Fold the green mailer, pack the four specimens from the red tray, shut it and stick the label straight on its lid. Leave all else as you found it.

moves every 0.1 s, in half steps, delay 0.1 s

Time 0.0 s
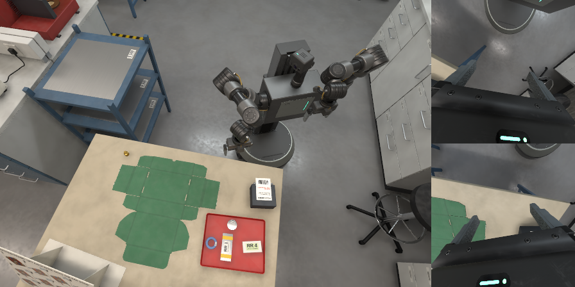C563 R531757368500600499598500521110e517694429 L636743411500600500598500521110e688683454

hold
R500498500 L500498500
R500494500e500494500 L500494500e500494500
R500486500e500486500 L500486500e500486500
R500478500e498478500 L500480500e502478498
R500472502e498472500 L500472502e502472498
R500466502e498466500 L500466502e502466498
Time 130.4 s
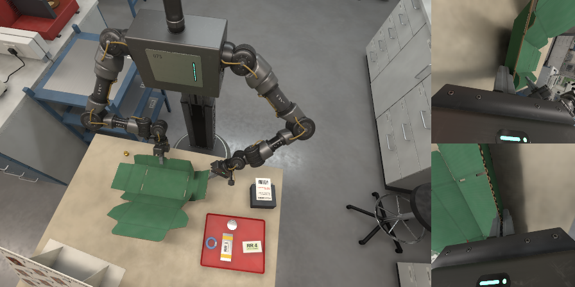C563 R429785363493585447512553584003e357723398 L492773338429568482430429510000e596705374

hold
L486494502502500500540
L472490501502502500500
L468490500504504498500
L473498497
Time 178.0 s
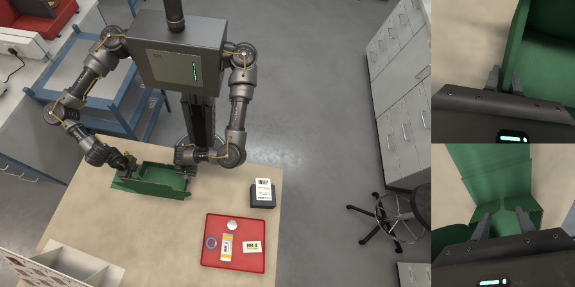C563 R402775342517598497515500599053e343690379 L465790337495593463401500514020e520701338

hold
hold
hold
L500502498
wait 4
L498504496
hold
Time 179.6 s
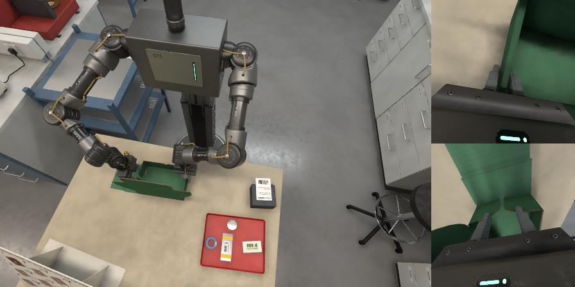C563 R402775342517598497515501599053e343690379 L465787338495594466401500514020e520698336

L498456498518500496500e487434471
L497452494518500496500e489430473
L499452492518500498500e493430477
L499454490520500498500
L506470483520500496500
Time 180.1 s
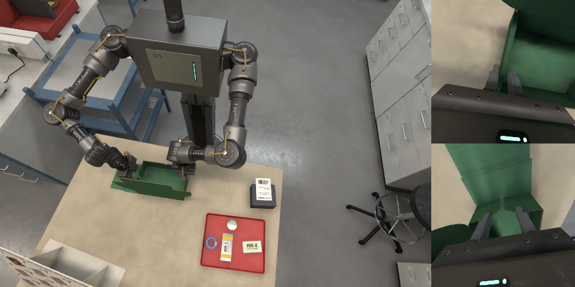C563 R402775342517598497515500599053e343690379 L465775338497598480401500515020e518681330

L509484475520500496500
L509498475514500498500
L508508479510500499500
L505516489
L502518496
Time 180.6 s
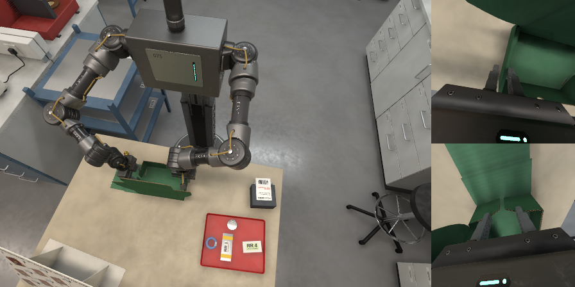C563 R402775342517598497515501599053e343690379 L467771333499600494401500514020e521676328

L500516498
L500514498
L502518498
L502522498
L502526498
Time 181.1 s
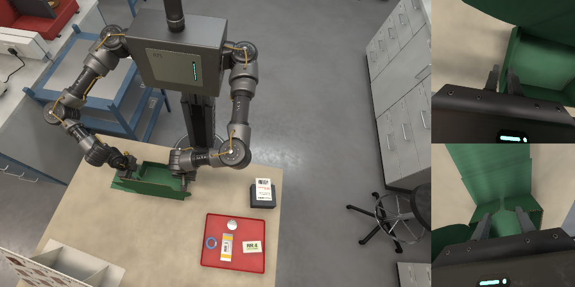C563 R402775342517598497515501599053e344690379 L467773333498600494401499515020e522678328

L504528498
L504528498
hold
hold
L504528498
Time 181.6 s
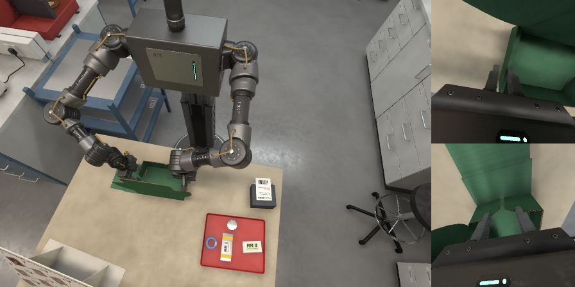C563 R402775342517598496515501599053e344690379 L467773333498600495401499515020e522678328

R500508500502500500460 L504520498
R500492500502500500460 L502506498
R496478498498492498460 L498494498498500496500
R490468499490480497465 L490486501494500499500
R484472504483470496500 L487486508488500501500
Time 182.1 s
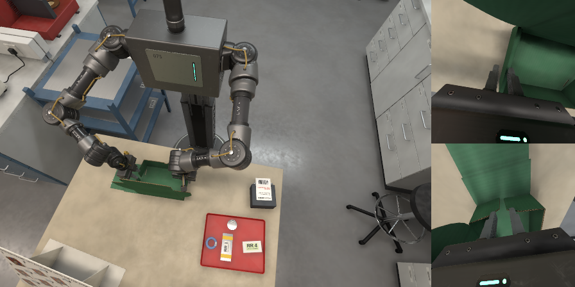C563 R402773342518598497513501599020e343689379 L467773333499600495401499515020e522678328

R483474506481466494500 L487494512486500502500
R483478506479466494500 L489516509484500502500
R482488504479468496500 L494544503482500502500
R480496500479470496500 L498558498484500502500
R480498498479470496500 L499556494488500501500
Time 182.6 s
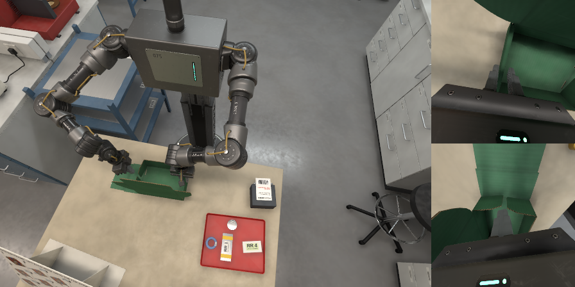C563 R397767344524596487487517598000e334686387 L464775334497598483401500515020e518680329

R480496500479470496500 L499546494492500501500
R482496502479472496500 L500542496494500503500
R486498502484478498500 L502534500496500502500
R492500501490488499500
hold
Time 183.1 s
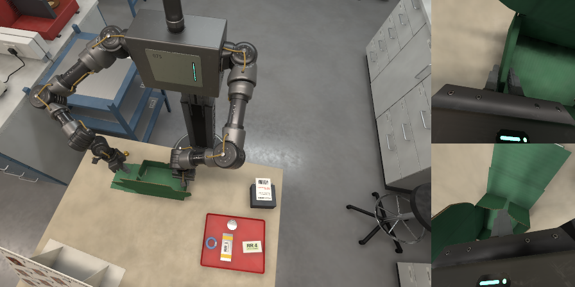C563 R393766344530593478464533588000e326686397 L464786333496597476401500515020e517688332

hold
hold
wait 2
R500500502
R502500504 L500500502e494494499
hold
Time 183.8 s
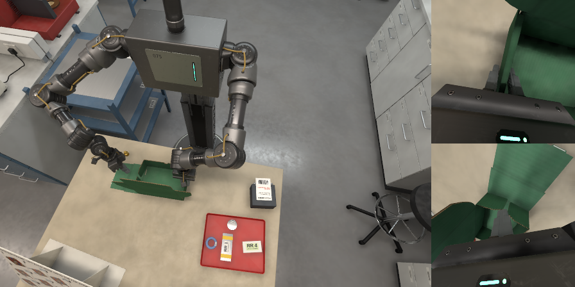C563 R392766343531592476463535586000e326686398 L464787333496597476401500515020e518689332

hold
R500500500 L500500502
hold
R500500500500498498500 L500500500500500500480
R492498501494488499500
R484496502486478498500
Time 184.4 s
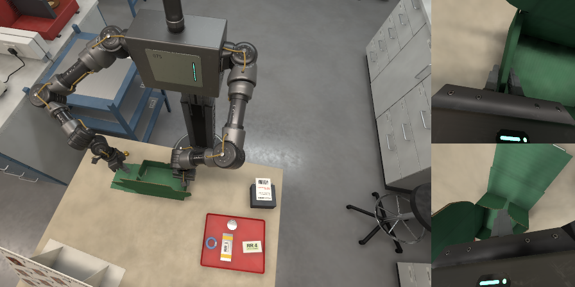C563 R393766344531592477463535586000e326686399 L464787333496597476401500515020e517688332

R480496502479472496500 L500500502
R480496502479472496500
R488496501486482498500
R496498500
hold
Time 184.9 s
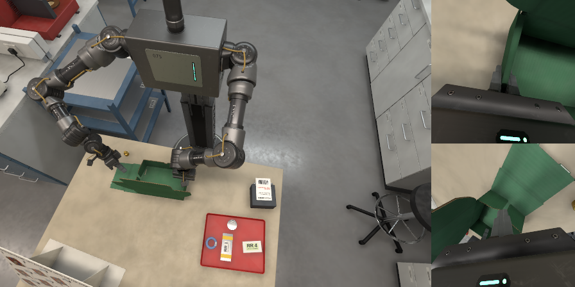C563 R388765344538588471448546572000e321685406 L464787334496597476401500515009e517688332

hold
hold
R492502501492490501500
R484504502482480502500 L502500500
R478506503478474503500 L508500499500500502500
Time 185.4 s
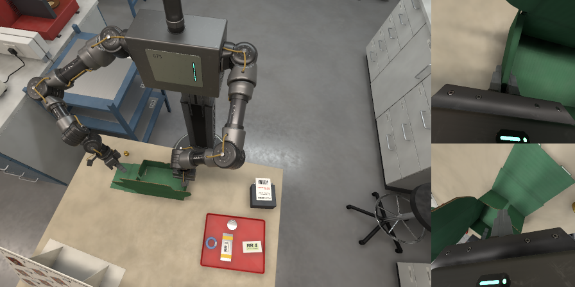C563 R388765344539587470446548569000e321685407 L464787333496597476401500515009e517688332

R478506501476474501500 L518500498501500506500
R480506500476474501500 L532500494501500508500
R480504500476476501500 L547500490501500510500
R480504502478476503500 L557500487501498512500
R478504503478476503500 L559498489501498512500
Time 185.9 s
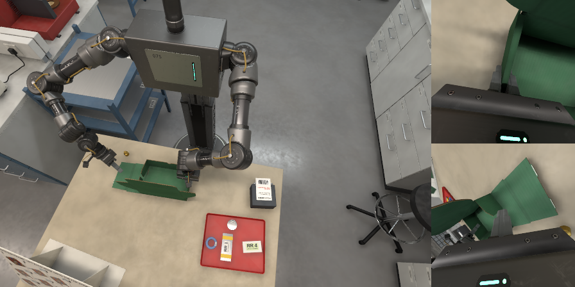C563 R383767344546581463433559545000e318685416 L470787333492597476401496515009e526687331

R480506502476474501500e492492519 L551498492501500512500
R478506503476474501500e494494517 L540500495501500510500
R478512501478478499500 L526500495501500508500
R478522501482484498500 L516500498501500506500
R484534502487492495500
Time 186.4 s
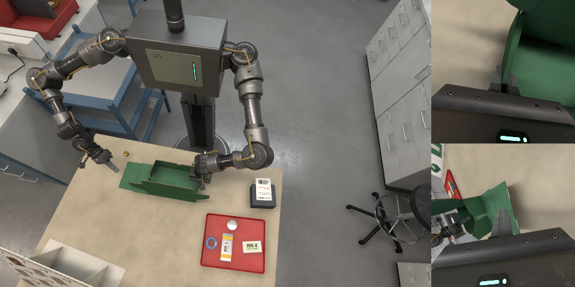C563 R377769345553574458425564518000e316684421 L481787331484596477402487514009e544686332

R492542501
R498550502
R502550500500500498500
R504552500
R508548499
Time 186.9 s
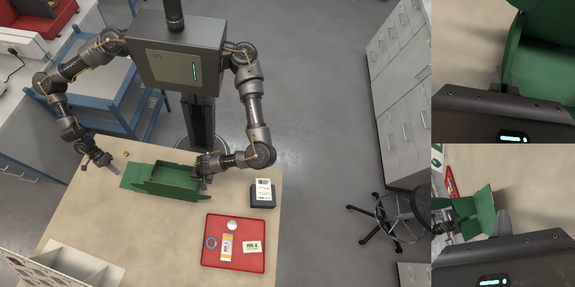C563 R375779345557570456426567511000e318690421 L482787330483596478402486514009e546686332

R512540499 L500498500500500502500
R516530498
R512516501
L500500500
hold
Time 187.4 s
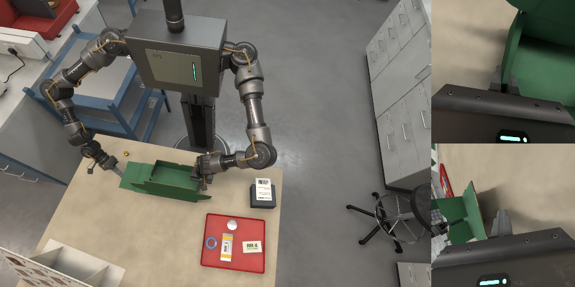C563 R378788344557570457427567511000e322696418 L482787330482596478402485514009e547686332

hold
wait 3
R500498498
hold
hold
hold
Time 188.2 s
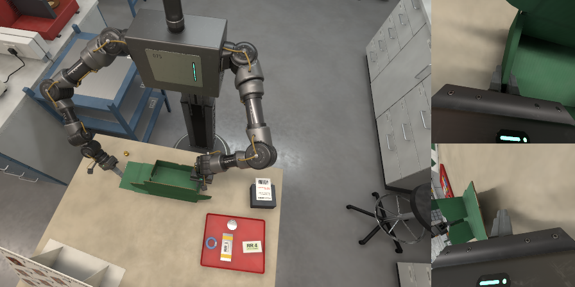C563 R378788344557570456427567511000e322696418 L482787330482596478402485514009e547686332

R514504496
R527508493
R531506492
R527502493
R521498493 L500498500500500498500
R522496495 L500498500499500494500
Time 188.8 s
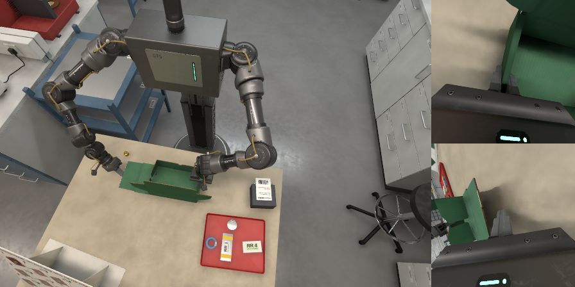C563 R383789343557570456427567511000e324698416 L482787330482596478402485514009e547686332

R518486496 L498500502499500492500
R512474497 L498500502497500490500
R509466495 L496500502497500488500
R513462494 L496500500499500488500
R517464494500500498500 L498500500499502488500
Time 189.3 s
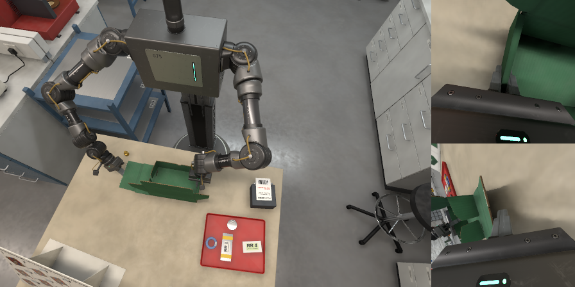C563 R387785342557570456427567511000e324697415 L482787331489597476401493514009e540686331

R519464494500500496500 L498500500497502488500
R521466491500500496500 L500502500
R525466491499500494500 L500506502499502494500
R529470493499500494500e499490490
R530474495
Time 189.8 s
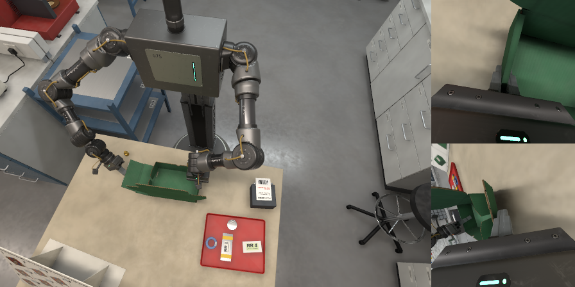C563 R392776340559568456428569511000e322694415 L481787331496597476401500514009e534686331

R518484496500500498500 L502506502
R508492497
hold
hold
hold
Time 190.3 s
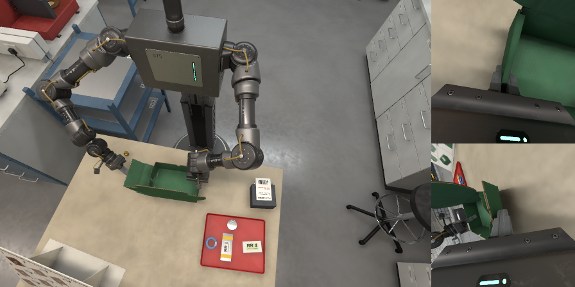C563 R395772339560567456430570511000e322693413 L481787331497597476401500514009e534686331

R513494494500500500540
R527488491
R531490490
R527498493500500504500
R524504495
R522506497
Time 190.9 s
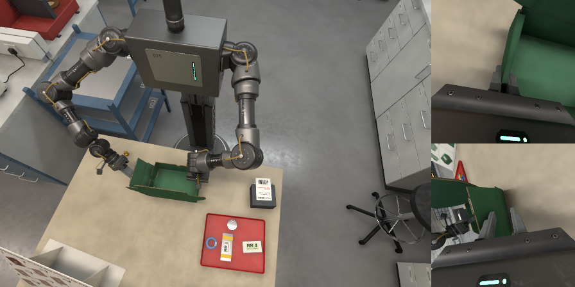C563 R400771338560567456429570511039e324694411 L481787331497597476401500514009e534686331

R524504497500500502500
R530500495500500504500
R536498494
R539500491501500506500
R535502492
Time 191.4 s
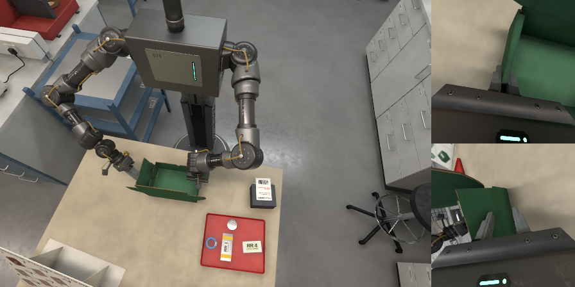C563 R408771337558569456428568511040e327697406 L481787331497597476401500514009e534686331

R533502492503500506500
R530502495503500506500
R530500495501500506500
R524498495
R524494495
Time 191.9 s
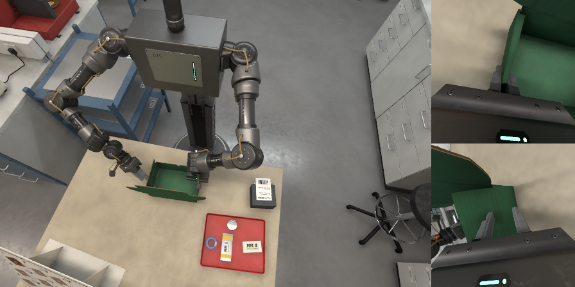C563 R415771335554572456424564512040e331699401 L481787331497597476401500514009e534686331

R522494495
R522496495 L500506500500500498500
R522498495
R522500497500498498500
R522504497
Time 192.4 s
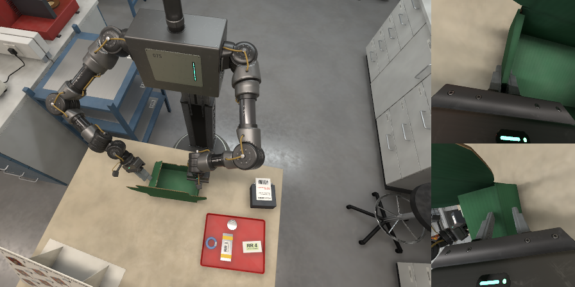C563 R418771335554572456424564512039e333700400 L482787331496597476401499514009e535686331

R522508495
R518512496500500502500
R514514496500500504500
R508512499
hold
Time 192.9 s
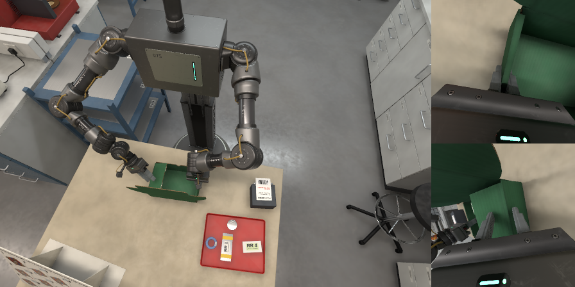C563 R422772334554572457424563511040e335702398 L482787331497597476401501514009e533686331

hold
hold
hold
R502508500503500508491
R502510500504500518500
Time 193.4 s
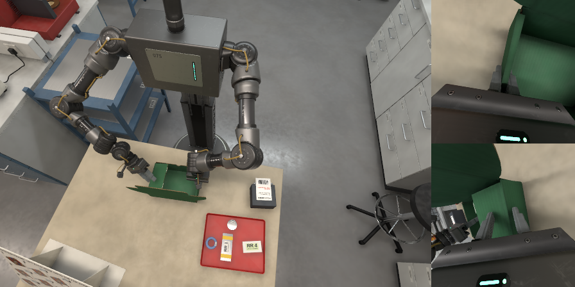C563 R423773334553573457423563511040e336702398 L482787331497597476401501514009e533686331

R502512500505500522500
R502512500505500522500e518490464
R504512500505498522500
R504516500505498522500
R504516500504498520500
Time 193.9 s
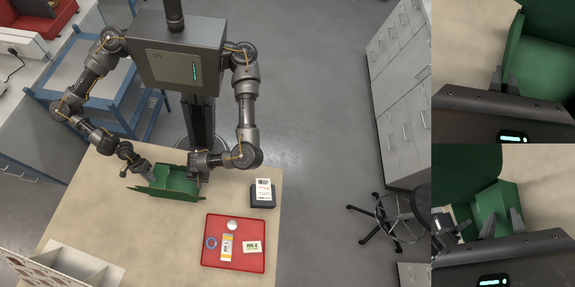C563 R422774334540582459414549513032e340700390 L482787331497597476401501514009e533686330

R502516500504500520500
hold
R502512500501500506500
hold
hold
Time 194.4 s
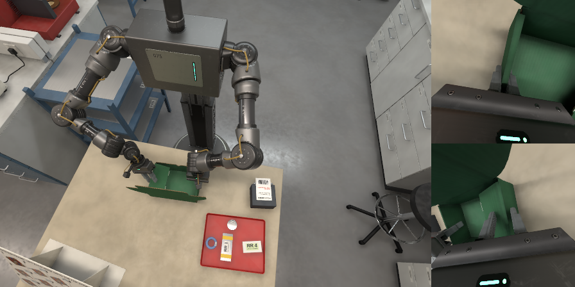C563 R423776334530587460408538514032e344699385 L482787331497597476401501514009e533686330

R500510500503500508491
R500512500506500515500
R500514500506500519500
R504512500504500520500
R504512500504500520500
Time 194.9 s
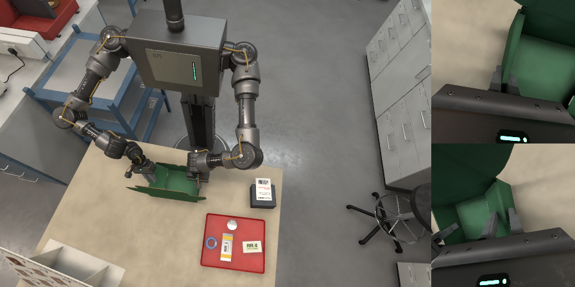C563 R422776334521590462405528515024e350698379 L482787331497597476401501514009e534686330

R502514500504500520500
R502516500504500518500
R502518500504500514500
R500518500504500514504
R500518500503500512500
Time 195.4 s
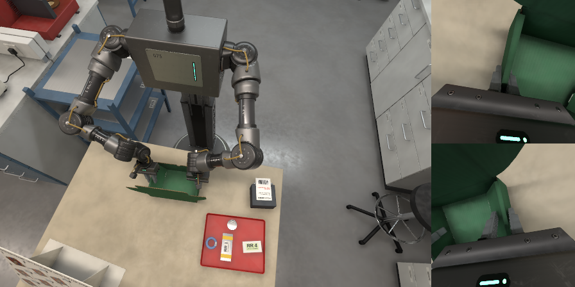C563 R422778334508593464402514515024e357697373 L482787331497597476401501514009e533686330

R500516500504500514500
R500516500503500512500
R498514500501500510496
R498514500501500508500
R496516500503500506495
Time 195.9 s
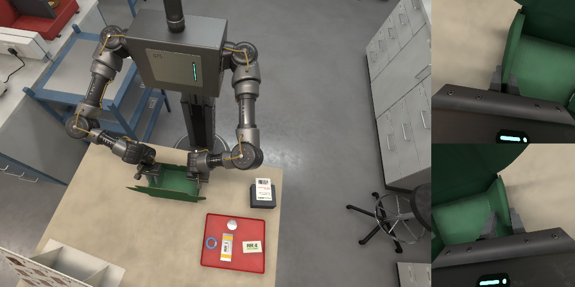C563 R423780334498594465401504515029e365698369 L482787331497597476401501514009e533686330

R498516500502500504500
R500518500
R500520500
R500522500
R500524500500500500503
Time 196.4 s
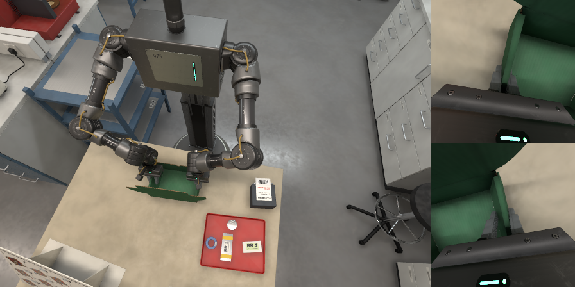C563 R422784334495594466401500515025e367700369 L482787331497597476401501514009e533686330

R500524500
R498524500500500502497
R498516500
hold
R498504500500500500505
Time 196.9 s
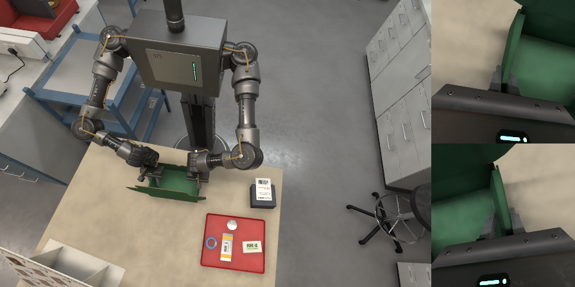C563 R423788334495594466401500515029e368702370 L482787331497597476401501514009e533686330

hold
hold
hold
hold
R496506500500502502506
R494506499
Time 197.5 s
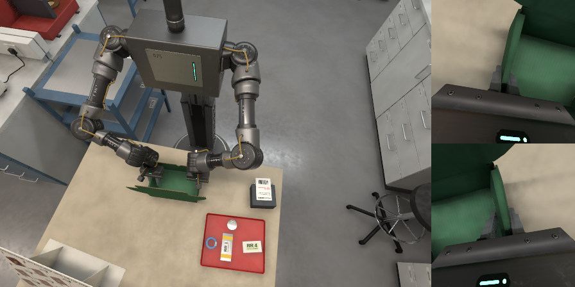C563 R422788334496594466401501515026e367702370 L482787331497597476401501514009e533686330

R490506499498502502500
R488506499496500502500
R488508499495500505506
R488508497495502505500
R488512497496502504500
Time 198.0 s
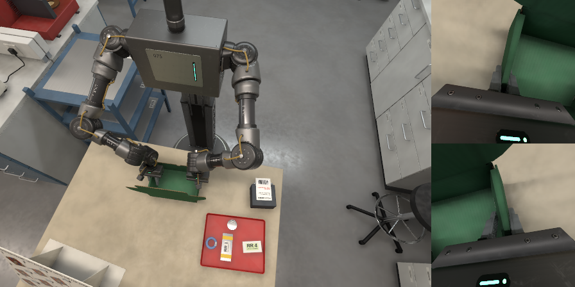C563 R422788335496593463401502514024e365702371 L481787331497597476401501514009e533686330

R488514497
R487518495498502504500
R487524493496502504500
R487530495
R488532497
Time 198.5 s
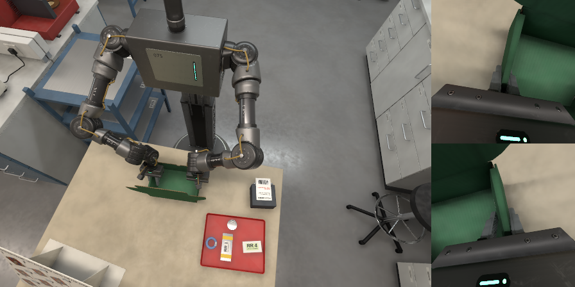C563 R422789334496592460401502515026e365703372 L481787331497597476401500514009e533686331

R486534498
R486538498
R486538498499500506500
hold
R486536498
hold
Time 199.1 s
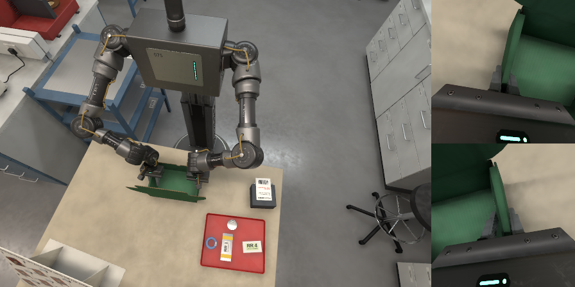C563 R422789334496592461401502514026e365703372 L481787331497597476401500514009e533686331

hold
R490524497500502504515
R494514499502502504503
R498508498504500504500
R500504498508500503500
R500498496508500501500
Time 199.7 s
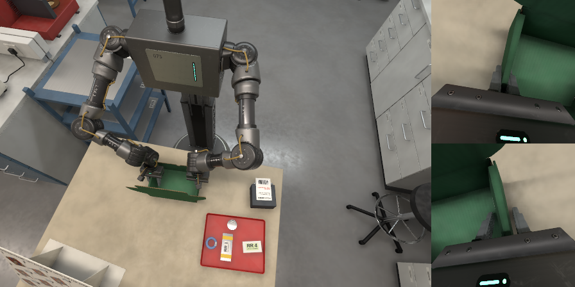C563 R422790335496593464401501515032e366703371 L481787331497597476401501514009e533686330

R500498496508502501500
R500498498506500501500
hold
hold
hold
hold
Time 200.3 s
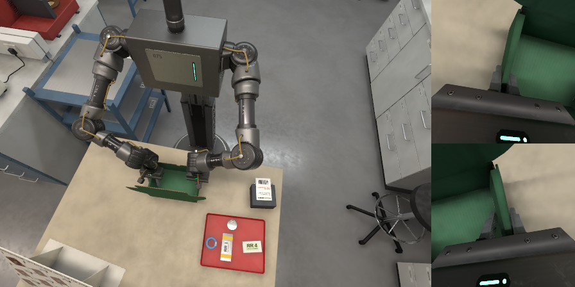C563 R422789334496595469401500515029e368702370 L481787331497597476401501514009e533686330

hold
R498502498
hold
hold
R500502498
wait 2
R496500500500500500490
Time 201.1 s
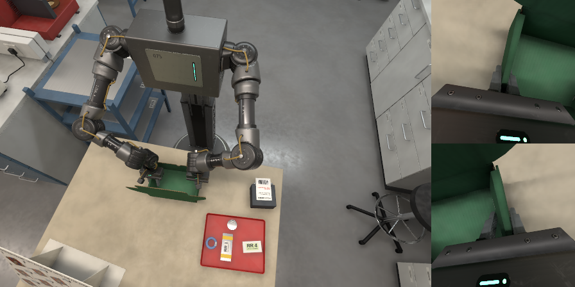C563 R422789334495595469401500515029e368702370 L481787331497597476401501514009e533686330

R494500501500500500490
R492500501500500500473
R494500501
R500502500
hold
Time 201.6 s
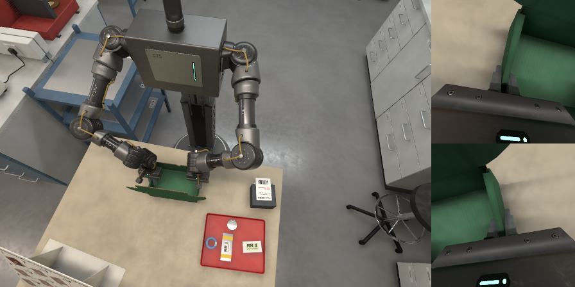C563 R420789334496595469401500514009e366702370 L482787331497597475401501514009e534686330

hold
R500504498500502500507
R500506498498502500500
R500510498496502500500
R500514498492502501500
R500518498490502501507
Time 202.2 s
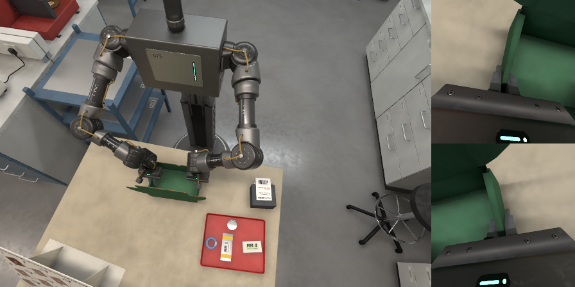C563 R420789334496595468401500515009e366702371 L482787331497597475401501514009e533686330

R498518498490502503500
R498520500492500503500
R500524500490500501500
R500528498490500501500
R500532498
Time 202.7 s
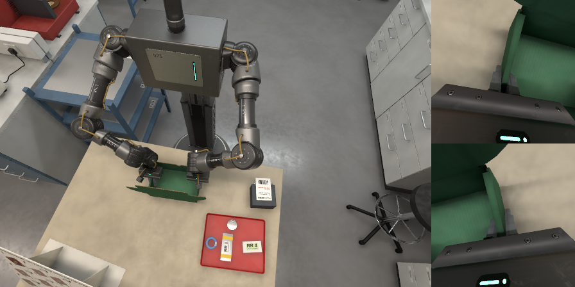C563 R420790334495593464401500515010e366703372 L482787331497597475401501514009e533686331

R500534498
hold
R500532498488500501500
hold
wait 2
R500522496492500501517
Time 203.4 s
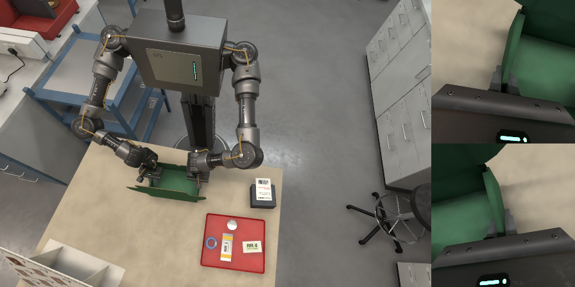C563 R420790334495593465401500515009e366703372 L482787331497597475401501514009e533686331

R500510496496500500500
R500498498496502500500
R500484498494502501500
R500472502496500500500
R499468506500500500500
